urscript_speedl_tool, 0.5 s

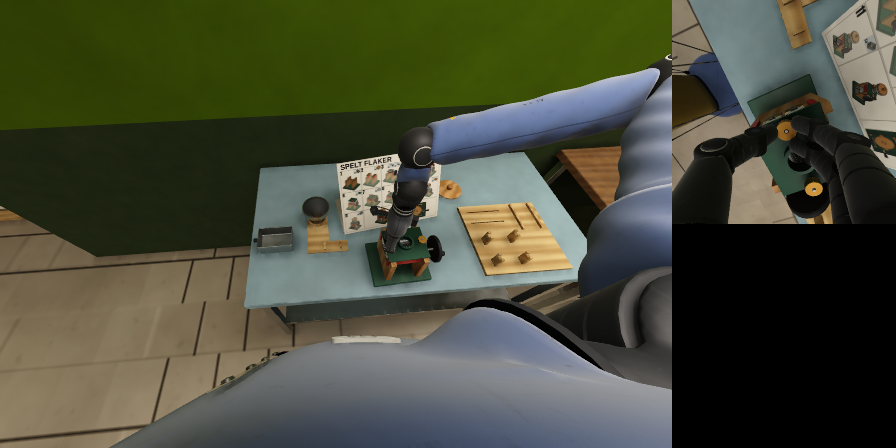R 178 716 394, 0 100 -1, 34 1 94, 14, tips 0 -19 177, 15 18 178, -15 18 178. Base. Camera 894, 0 84 54, 100 0 0

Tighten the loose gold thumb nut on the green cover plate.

speedl(in_tool([0.000, 0.001, 0.005, 0.01, 0.01, 0.78]), a=5)
rq_move(231)
set_thumb([0.000, 0.000, 0.000])
set_index([0.000, 0.000, 0.000])
set_middle([0.000, 0.000, 0.000])
set_base([0.000, 0.000, 0.000])
